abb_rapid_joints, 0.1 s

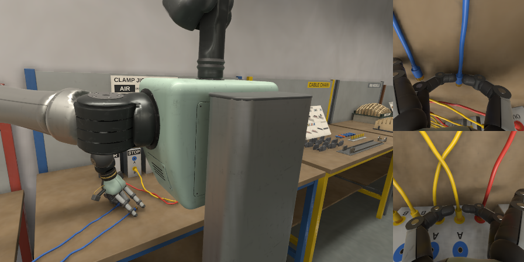R joints 100 34 -122 84 -58 3 49, 634 -251 43, 17 0 -99, -4 100 0, 12, tips 0 -16 129, 23 102 130, 0 14 131, -23 102 130. L joints 96 40 -124 118 -46 -9 10, 447 123 1, 8 -25 -96, 88 48 -5, 7, tips 0 15 128, 23 -101 130, 0 -10 130, -23 -102 130. Torso joints 761. Base. Camera -389 336 527, 80 -55 -25, -56 -83 4
T_ROB_R: MoveAbsJ [100.1,34.2,-121.8,84.3,-58.4,3.3,48.6], vmax, fine, tool0;
T_ROB_R: g_MoveTo 11.9;
T_ROB_R: Set_thumb [0.0,-16.0,129.3];
T_ROB_R: Set_index [23.0,102.3,129.5];
T_ROB_R: Set_middle [0.0,13.5,130.9];
T_ROB_R: Set_ring [-23.0,102.1,129.7];
T_ROB_L: MoveAbsJ [96.1,40.1,-123.5,117.8,-45.8,-9.2,10.4], vmax, fine, tool0;
T_ROB_L: g_MoveTo 6.6;
T_ROB_L: Set_thumb [0.0,14.6,127.6];
T_ROB_L: Set_index [23.0,-101.4,130.3];
T_ROB_L: Set_middle [0.0,-9.7,129.8];
T_ROB_L: Set_ring [-23.0,-102.2,129.6];
Set_torso [760.9];
Set_base [0.0,0.0,0.0];

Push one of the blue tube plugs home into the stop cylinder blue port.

T_ROB_R: MoveAbsJ [99.6,34.1,-121.8,84.1,-58.0,2.9,48.6], vmax, fine, tool0;
T_ROB_R: g_MoveTo 12.0;
T_ROB_R: Set_thumb [0.0,-16.1,129.2];
T_ROB_R: Set_index [23.0,103.0,129.1];
T_ROB_R: Set_middle [0.0,13.7,130.9];
T_ROB_R: Set_ring [-23.0,103.0,129.1];
T_ROB_L: MoveAbsJ [96.0,40.1,-123.5,117.7,-45.7,-9.2,10.3], vmax, fine, tool0;
T_ROB_L: g_MoveTo 0.0;
T_ROB_L: Set_thumb [0.0,-0.1,118.4];
T_ROB_L: Set_index [23.0,-101.2,130.4];
T_ROB_L: Set_middle [0.0,14.4,112.3];
T_ROB_L: Set_ring [-23.0,-104.0,128.4];
Set_base [0.2,0.0,0.0];
